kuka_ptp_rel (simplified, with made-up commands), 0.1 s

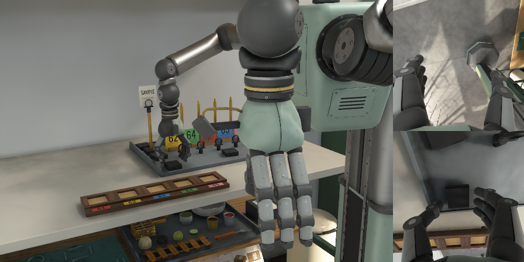R joints 98 81 -118 112 -72 -6 -76, 387 -457 49, -2 -1 -100, -96 -27 2, 60, tips 0 -40 145, 23 38 146, 0 38 147, -23 38 147. L joints 13 127 -12 130 -68 29 -142, 332 450 284, 0 0 -100, 0 -100 0, 126, tips 0 76 145, 23 -74 147, 0 -74 147, -23 -74 147. Torso joints 803. Base. Camera 489 926 527, -13 -95 -27, -99 14 -3

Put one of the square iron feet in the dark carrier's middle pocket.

R: PTP_REL {A1 -0.63, A2 -0.25, A3 -0.19, A4 -0.44, A5 0.79, A6 -0.19, A7 -0.25}
R: GRIP(60.7)
